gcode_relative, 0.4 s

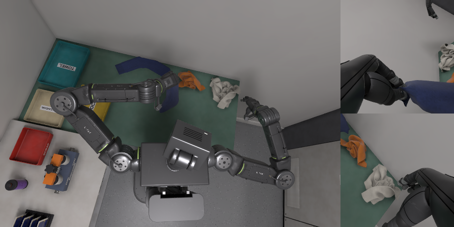R 334 -403 279, 0 0 -100, 100 0 0, 81, tips 13 -10 103, 18 89 104, 3 89 105, -11 90 102, -24 88 86. L 412 -4 413, 50 -15 -85, -33 88 -35, 0, tips 12 -32 105, 18 -42 106, 4 -42 105, -11 -38 103, -23 -40 91. Base. Camera 6 103 1213, 30 -11 -95, -2 -99 11

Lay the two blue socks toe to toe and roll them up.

T1 G91 G1 X0.0 Y-0.3 Z-0.1
T2 G91 G1 X-12.0 Y-55.5 Z3.7 A0.0 B-2.0 C4.9 S0.0
